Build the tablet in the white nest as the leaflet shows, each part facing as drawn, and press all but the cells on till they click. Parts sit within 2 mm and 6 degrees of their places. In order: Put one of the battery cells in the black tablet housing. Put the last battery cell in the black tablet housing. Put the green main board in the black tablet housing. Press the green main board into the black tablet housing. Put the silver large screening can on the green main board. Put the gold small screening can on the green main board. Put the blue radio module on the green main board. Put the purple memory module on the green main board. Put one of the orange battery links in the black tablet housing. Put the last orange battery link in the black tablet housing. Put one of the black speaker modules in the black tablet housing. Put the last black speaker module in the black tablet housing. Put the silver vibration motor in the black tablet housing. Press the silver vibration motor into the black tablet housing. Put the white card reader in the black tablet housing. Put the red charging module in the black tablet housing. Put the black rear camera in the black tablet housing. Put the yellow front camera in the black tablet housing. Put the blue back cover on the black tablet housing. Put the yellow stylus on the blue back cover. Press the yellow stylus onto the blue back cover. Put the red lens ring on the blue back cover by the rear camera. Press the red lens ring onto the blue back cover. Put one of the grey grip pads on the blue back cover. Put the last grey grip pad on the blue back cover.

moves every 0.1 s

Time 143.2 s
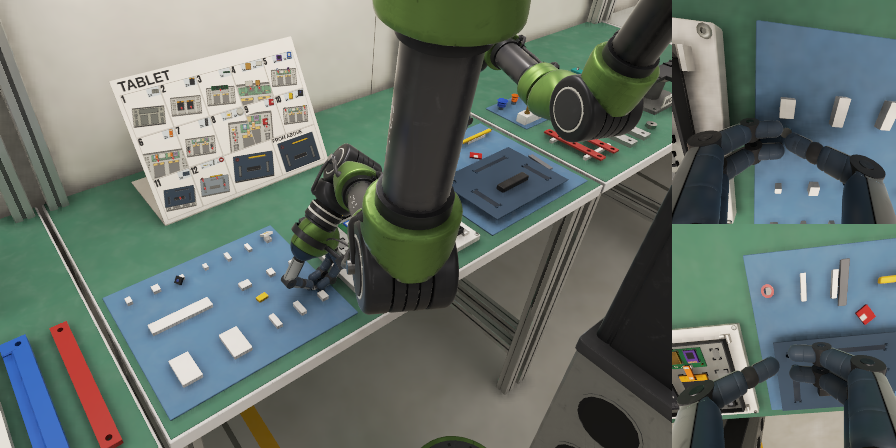C539 R563655508500600500581500559008t500487629i512512631m488512631e601596436 L492680421496600497420495440000t500510629i512490632m488494629e518599351

L503484502500503500500
L508474508500507500500
L515471516500512500500t500498500m500500501
L522477524500517500500i500504498m500499501
L526486529500521500500
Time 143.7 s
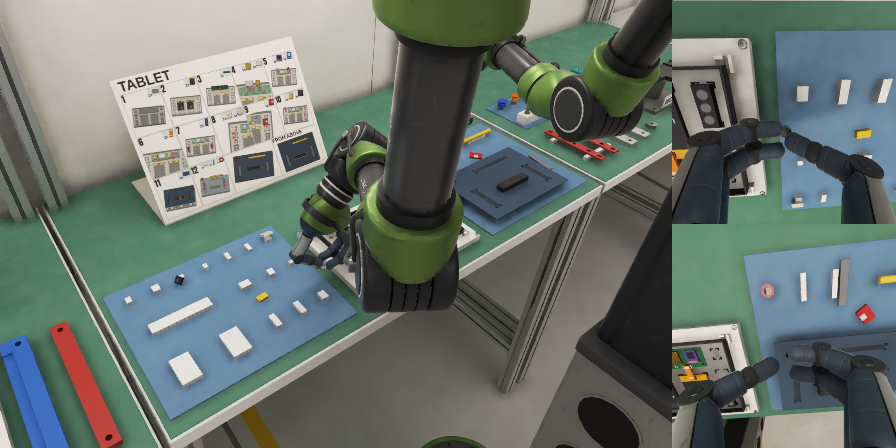C539 R563655508500600500581500559008t500487629i512512631m488512631e601596436 L497671427495600498412495453000t500509630i512490632m488494630e519599351

L528493531500523500500t500498499
L527497530500523500500
L525500528500521500500
L522502524500518500500
L517505519501514500500
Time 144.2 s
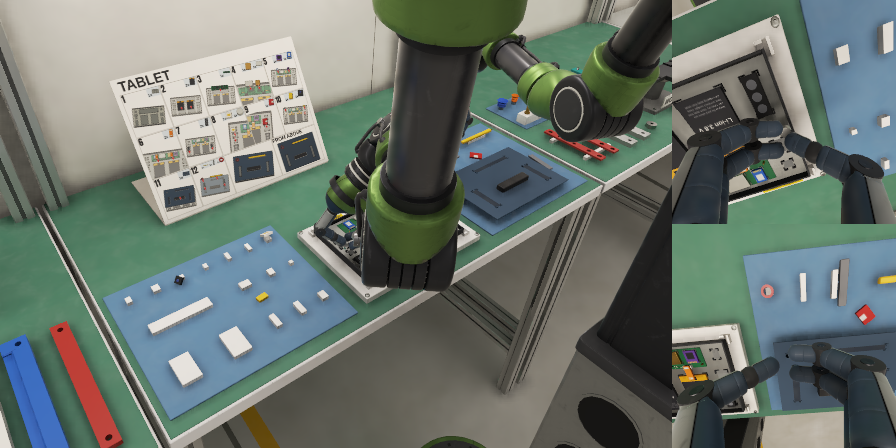C539 R563655509500600500581500559008t500487629i512512631m488512631e601596436 L508670439494600498402494482000t500509630i512490632m488494630e520598358

L512509512501510500500
L506511506
L502511501
hold
hold
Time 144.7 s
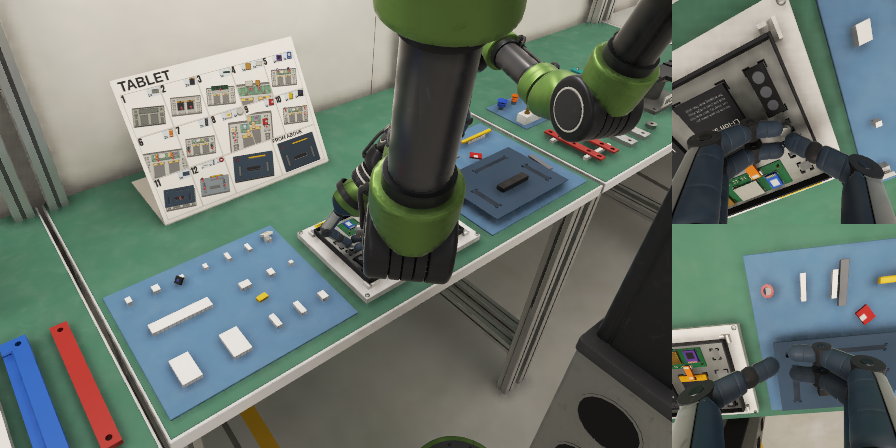C539 R563655508500600500581500559008t500487629i512512631m488512631e601596435 L510674442494600499401494489000t500509630i512490632m488494630e521598361

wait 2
L499500499
L499502499
L499504499
L499505499
L500506499
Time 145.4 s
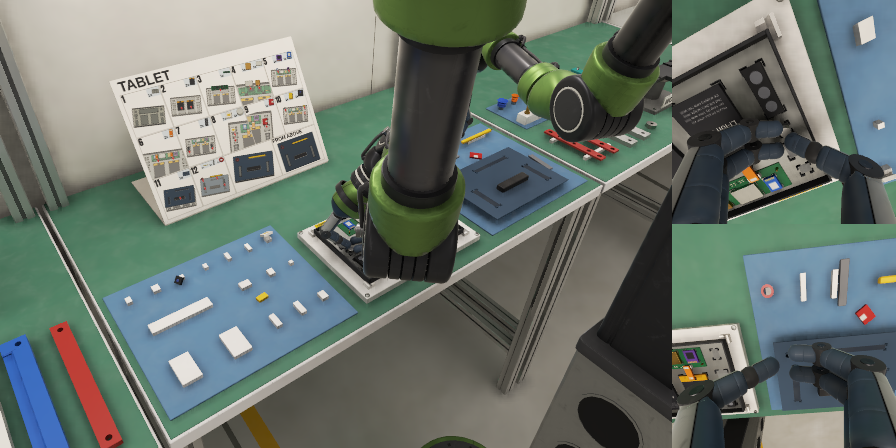C539 R563655508500600500581500559008t500487629i512512631m488512631e601596436 L510676442494600499401494489000t500509630i512490632m488494630e521598361

L500506499
L500504499
L500499499
hold
hold
